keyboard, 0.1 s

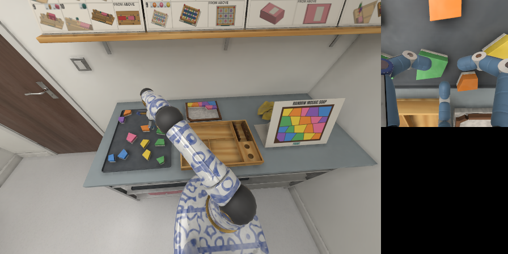R -231 687 550, 0 100 0, 44 0 90, 41, tips 0 -29 133, 25 14 132, -24 14 132. Base. Camera 745, 0 79 61, 100 0 0

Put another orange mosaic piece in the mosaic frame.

B 0 13 0.0
